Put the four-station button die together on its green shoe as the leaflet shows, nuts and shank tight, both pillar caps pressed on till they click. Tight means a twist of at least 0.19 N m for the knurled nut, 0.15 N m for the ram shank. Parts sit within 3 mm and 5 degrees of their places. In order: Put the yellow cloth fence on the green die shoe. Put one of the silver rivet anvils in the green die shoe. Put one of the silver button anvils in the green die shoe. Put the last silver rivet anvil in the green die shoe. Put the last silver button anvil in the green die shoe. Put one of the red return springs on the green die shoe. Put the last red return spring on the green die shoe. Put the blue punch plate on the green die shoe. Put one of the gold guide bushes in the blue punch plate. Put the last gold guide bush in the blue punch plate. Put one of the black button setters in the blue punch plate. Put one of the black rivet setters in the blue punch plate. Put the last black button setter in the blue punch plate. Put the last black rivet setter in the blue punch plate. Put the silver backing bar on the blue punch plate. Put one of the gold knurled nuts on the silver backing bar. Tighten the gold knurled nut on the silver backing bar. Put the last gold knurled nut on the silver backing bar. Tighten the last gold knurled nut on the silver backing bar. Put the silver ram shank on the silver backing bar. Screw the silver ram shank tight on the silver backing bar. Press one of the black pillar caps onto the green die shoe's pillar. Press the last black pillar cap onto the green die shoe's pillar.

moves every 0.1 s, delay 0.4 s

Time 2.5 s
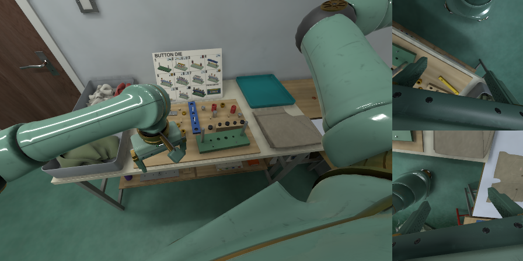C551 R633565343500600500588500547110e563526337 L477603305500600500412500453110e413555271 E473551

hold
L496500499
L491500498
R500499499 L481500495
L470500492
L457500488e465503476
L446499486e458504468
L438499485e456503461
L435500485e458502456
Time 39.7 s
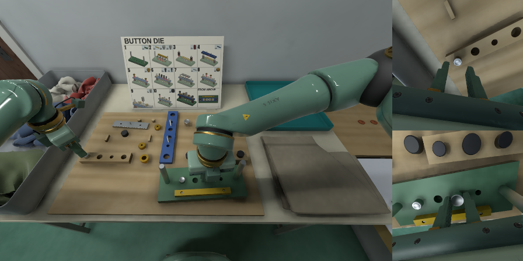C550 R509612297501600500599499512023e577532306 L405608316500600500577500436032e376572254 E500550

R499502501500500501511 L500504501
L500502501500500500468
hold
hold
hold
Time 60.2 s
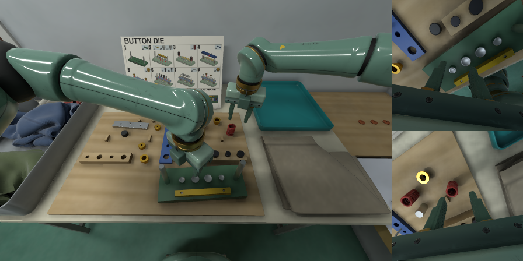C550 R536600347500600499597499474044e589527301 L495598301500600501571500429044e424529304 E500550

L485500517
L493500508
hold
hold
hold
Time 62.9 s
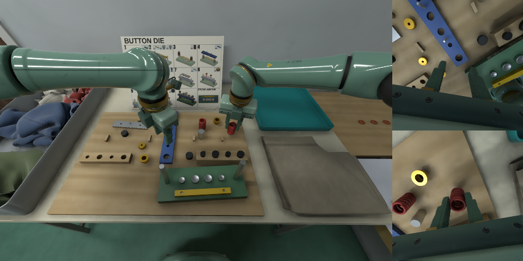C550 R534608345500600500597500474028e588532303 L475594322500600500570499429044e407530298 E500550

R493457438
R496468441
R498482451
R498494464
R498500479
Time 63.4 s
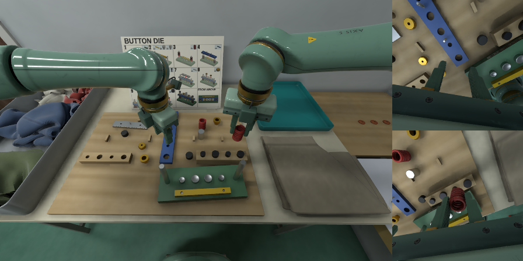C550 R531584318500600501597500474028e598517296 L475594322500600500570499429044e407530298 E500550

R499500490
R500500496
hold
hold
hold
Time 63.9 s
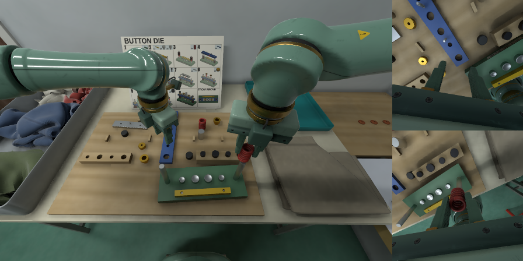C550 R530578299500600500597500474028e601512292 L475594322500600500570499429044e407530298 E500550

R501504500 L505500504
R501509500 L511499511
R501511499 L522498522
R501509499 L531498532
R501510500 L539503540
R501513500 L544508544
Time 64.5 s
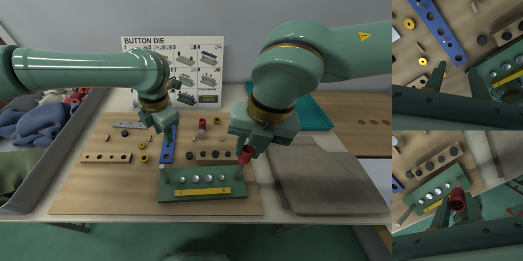C550 R530579299500600499597500474028e602513292 L476594323500600500570500429044e408530299 E500550

R500517500 L544515544
R499521500 L540517540502501500500
R500528500 L530515528
R501532500 L519510517
R501531499 L508504508
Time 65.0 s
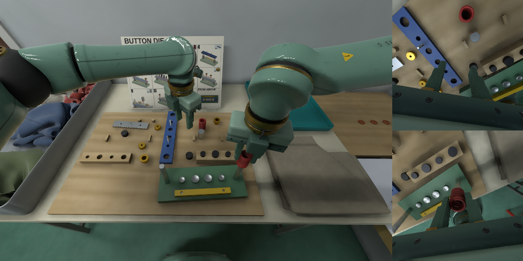C550 R531585299500600499597499474028e601516293 L492595340500600498570499429044e430534305 E500550

R500527499 L502501503
R499520499
R499514499
R500509499
R500506498
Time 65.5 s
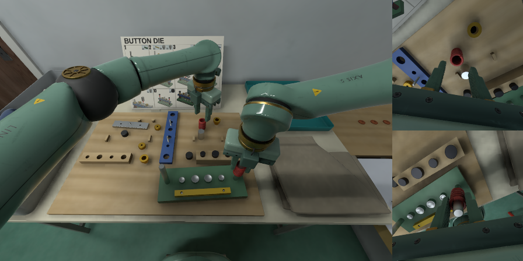C550 R531600299500600499597499474028e600525296 L505602353500600499570500428044e453541305 E500550

R500503499
R500502499500500500514
R501501499500500500511
hold
hold
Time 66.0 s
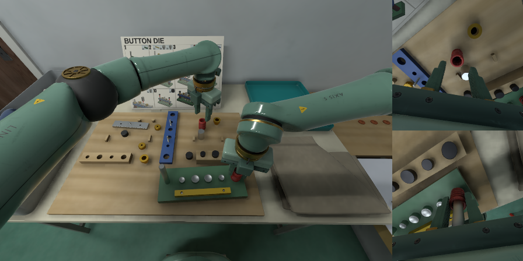C550 R531607299500600499597500474028e599529297 L506602354500600500570500428044e453541305 E500550

hold
hold
hold
hold
hold
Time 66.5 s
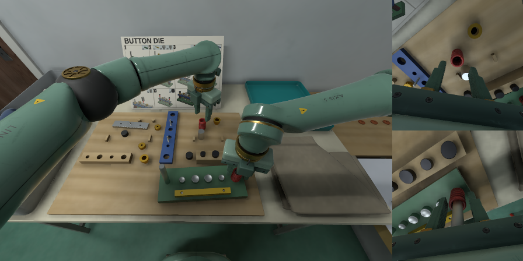C550 R531608298500600499597500474039e599530297 L506602354500600500570500428044e453541305 E500550

R500495500
R500490500
R500480500
R500471500
R499462500
R500459500
R503464503
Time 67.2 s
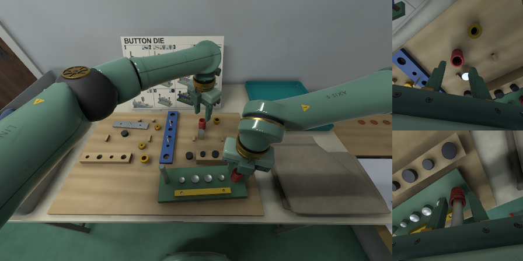C550 R531605299500600499597500474039e600529297 L505602354500600500570500428044e453541305 E500550

R509474507500500500505
R519487515
R529498523
R539507531500499500500
R544513535
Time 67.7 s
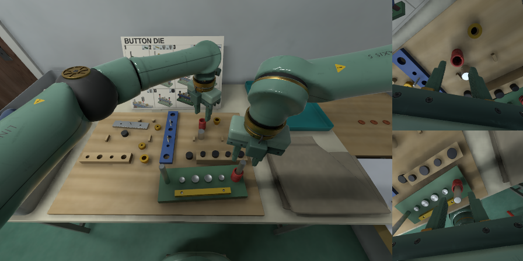C550 R532587300500600500597500474040e602518294 L506602354500600500570500428044e453541305 E500550

R542518534
R535521529
R524517521
R514510513
R506505506
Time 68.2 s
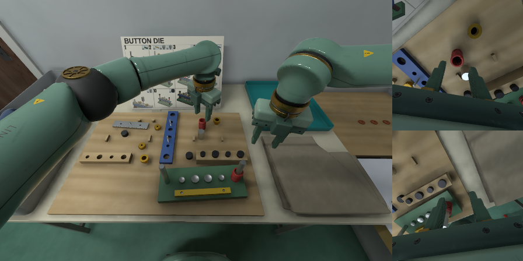C550 R549588314499600499597501475044e613519285 L505602354500600500570500428044e452541305 E500550

L500499499
hold
hold
R500499500 L500500501500501500500
L500501503500502500500
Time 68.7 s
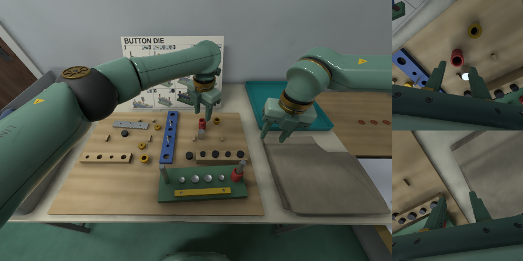C550 R559595323500600499597500475044e617523283 L505602354500600500570500428044e453541305 E500550

L501509503
L501517501500501500500e505507498
L500520500
L499517500
L499513500
L500509500
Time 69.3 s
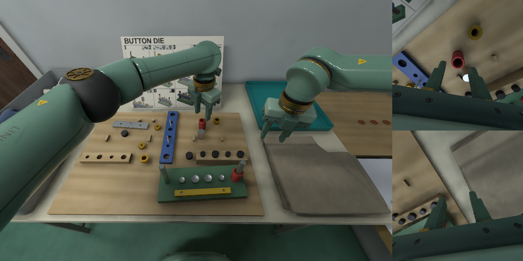C550 R559595323500600500597500475044e617523283 L506604355500600500568500427044e454542304 E500550

L500505499
L500502499500500500460
L500500499500500500460
L500500499500500500468
hold
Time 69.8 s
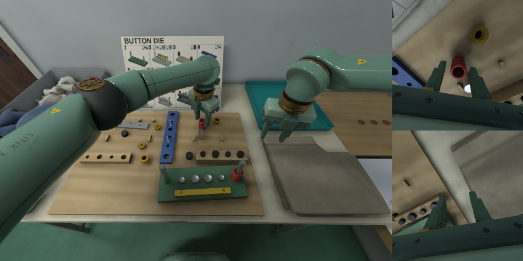C550 R559595323500600500597500475044e617523283 L506612355500600500568500427044e456546304 E500550

L500499500
L500495500
L499489499
L498479495
L497470491
L493462480e470473504
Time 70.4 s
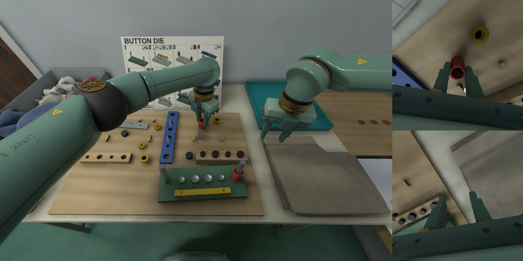C550 R559595323500600500597500475044e617523283 L506613355500600500568500427027e456547304 E500550

L487456467e460466504
L479451455e451461500
L474450447499501500500e450460495
L471458441e451464490
L469469438e454469486
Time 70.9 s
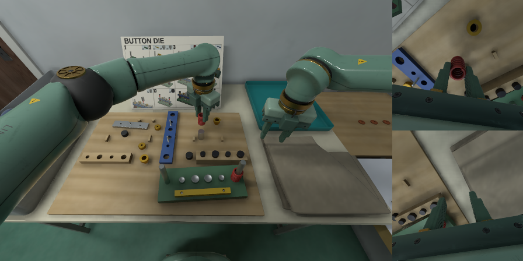C550 R559595323500600500597500475044e617523283 L504601351500600501568500427027e448539305 E500550

L469482438e459477485
L470492441e464484485
L473498446e470489486
L477500452
L483501465
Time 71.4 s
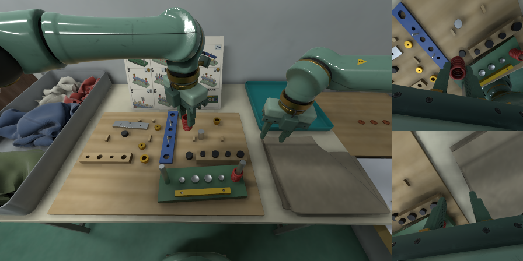C550 R559595323500600500597500475044e617523283 L492579324501600502567501426027e422521302 E500550

L489500478
L495500489
L499499496499501500500
hold
L500500500500500500500
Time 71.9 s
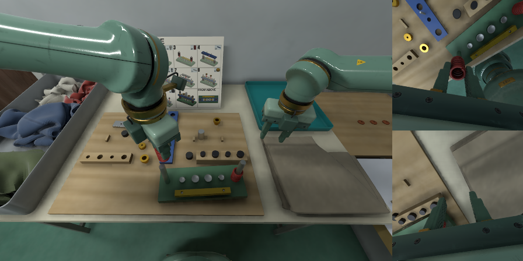C550 R559595323500600500597500475044e617523283 L479578298500600501567501426027e407515295 E500550

hold
L500500499
L500503499
L501507499
L501508499
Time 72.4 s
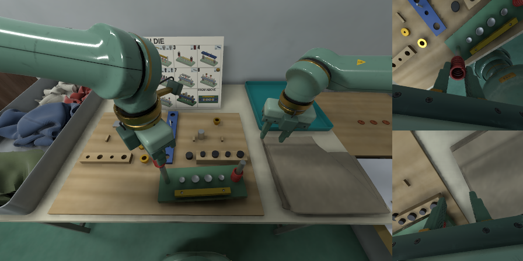C550 R559595323500600500597500475044e617523283 L478578295500600500567500426027e406515294 E500550

L500508500
L500510500
L501514500
L501518500
L501522500
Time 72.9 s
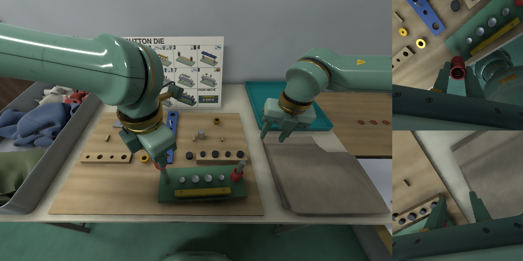C550 R559595323500600500597500475044e617523283 L478580295500600500567500426027e406517295 E500550

L500528499
L499533499
L499532499
L500526499
L500519500
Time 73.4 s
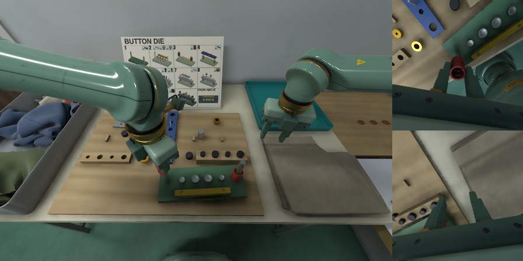C550 R559595323500600500597500475044e617523283 L478589295500600500567500426027e407523297 E500550

L500515500
L500510499
L500506498
L500502498
L500501499500500500515
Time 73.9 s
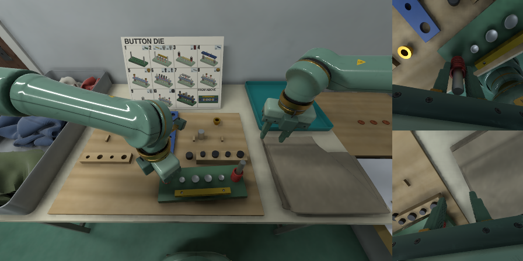C550 R559595323500600500597500475044e617523283 L478604295500600500567500426027e408534298 E500550

L500501499500500500512
hold
hold
L500498499
L500494500
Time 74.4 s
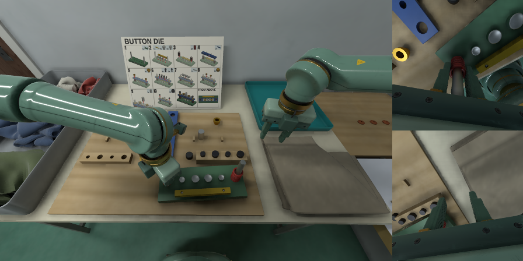C550 R559595323500600500597500475044e617523283 L478607295500600500567500426032e408537299 E500550

L500489500
L500483500
L500479500
L500483501500497500500
L500490504500493500540
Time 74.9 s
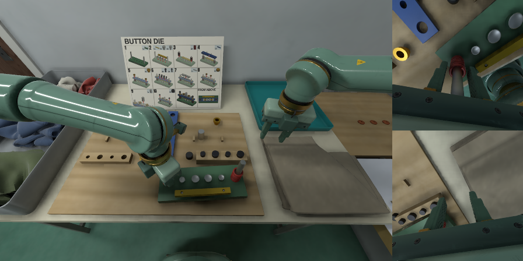C550 R559595323500600500597500475044e617523283 L478606295500600500567500426039e408536299 E500550

L499496514500481500540
L498499524500468500540
L497500532500457500528
L497499536500449500500
L497498538500445500500
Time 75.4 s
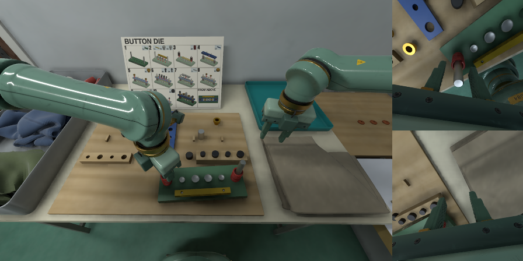C550 R559595323500600500597500475044e617523283 L478598297500600500573500431060e407530298 E500550

L498497539500444500500
L498498539500444500500e513486503
L497499539501445501500
L497501539501445501500
L497503538501445500500
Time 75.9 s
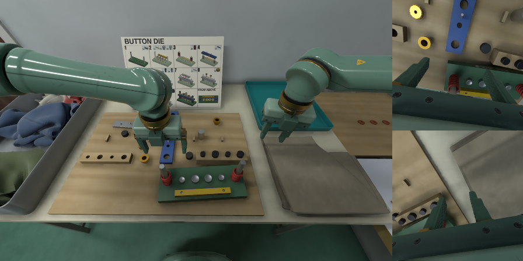C550 R559595323500600500597500475044e617523283 L477598314500600500599500511103e408526298 E500550

L497508537501448500500
L498512534501454500500
L499512524500466500500e516503505
L498508515501479500500
L499503507501490500500
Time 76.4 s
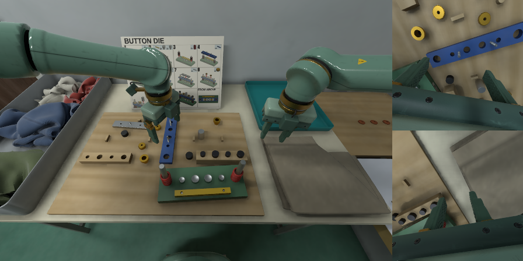C550 R559595323500600500597500475044e617523283 L475599335500600500543500590103e416520300 E500550

L500501501
hold
hold
L499500499
L499502499
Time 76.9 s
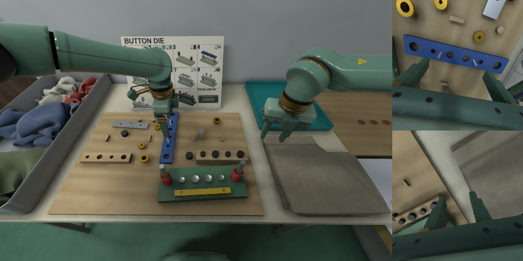C550 R559595323500600500597500475044e617523283 L475603345500600500498500600103e422522302 E500550

L499509499
L499517499
L499520499
L499519500
L500514499
L500509499
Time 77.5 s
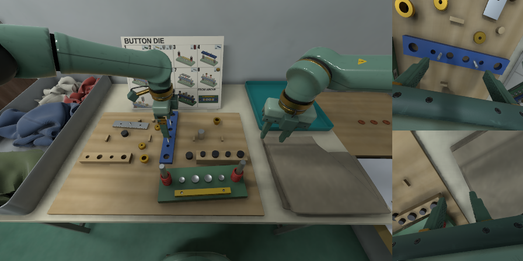C550 R559595323500600500597500475044e617523283 L474605345500600500499500600103e422523302 E500550

L500505499
L500502499500500500460
L500500499500500500460
L500499499500500500460
L500499500500500500490
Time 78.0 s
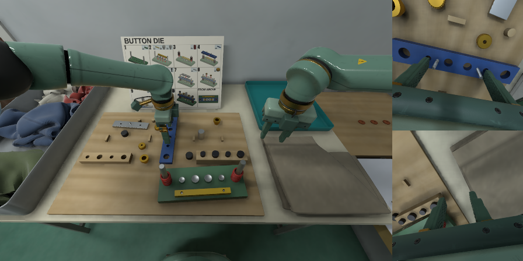C550 R559595323500600500597500475044e617523283 L474613344500600500499500600103e423528303 E500550

L500498500500500500490
L499494500500500500490
L499487499
L500477499
L502468498500502500500
L507460493500508500500e499475495
L512455484500515500500e499470493
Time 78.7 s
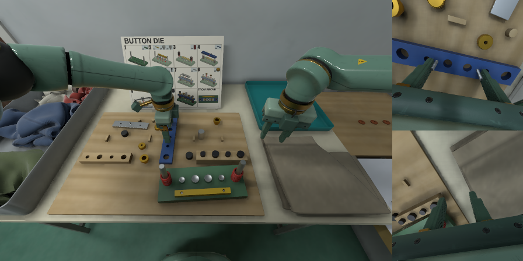C550 R559595323500600500597500475044e617523283 L474614344500600500499500600088e423528303 E500550

L519451471500526500500
L525452459500536500500
L530459449500543500500
L532468443500547500500
L533481442499549500500
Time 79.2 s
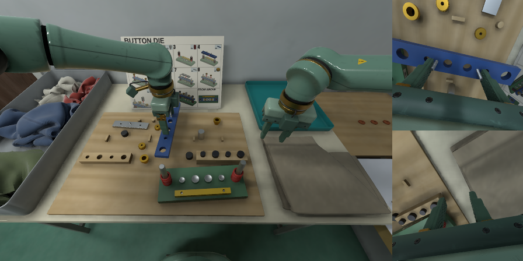C550 R559595323500600500597500475044e617523283 L476597341500600500510500599088e421518301 E500550

L534491444499549500500e520499504
L531498448499545500500e523501505
L526499455500538500500
L518499467500527499500
L512499480500517499500
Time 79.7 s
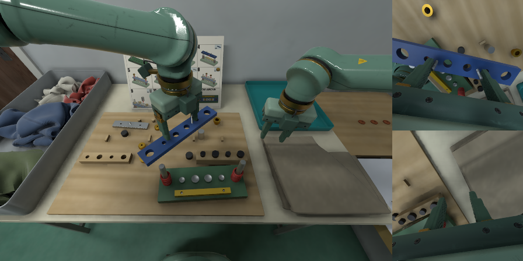C550 R559595323500600500597500475044e617523283 L491579316500600501577500564088e423509298 E500550

L506499491499508500500
L502499496
L500499499500500500500
hold
hold
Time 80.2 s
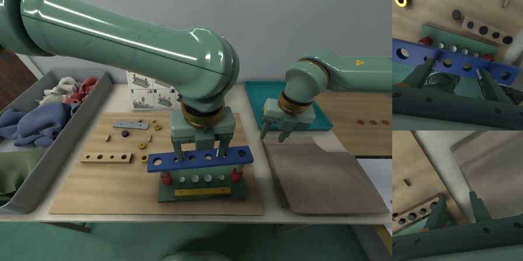C550 R559596323500600500597500475044e617523283 L503579297500600501600500510088e432511301 E500550

L500503500
L501507500
L501507500
L500504500
L500503500
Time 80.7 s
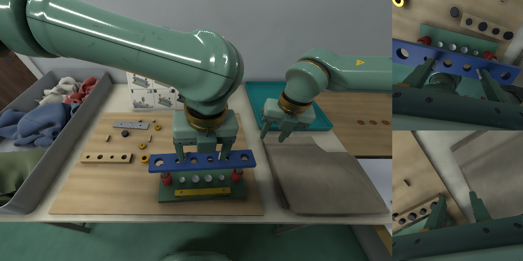C550 R559595323500600500597500475044e617523283 L504579296500600500600500508088e433511301 E500550

L500502499
L500502499
L500503500
L500505500
L500508500
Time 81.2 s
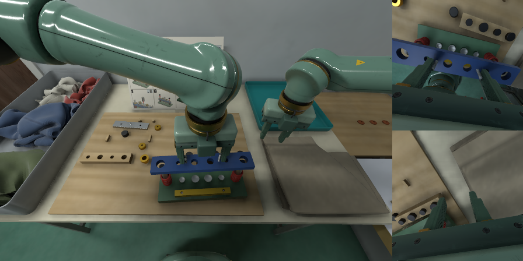C550 R559595323500600500597500475044e617523283 L504583297500600500600500508088e434513302 E500550

L500514499
L501518499
L501517499
L501513499
L500508499
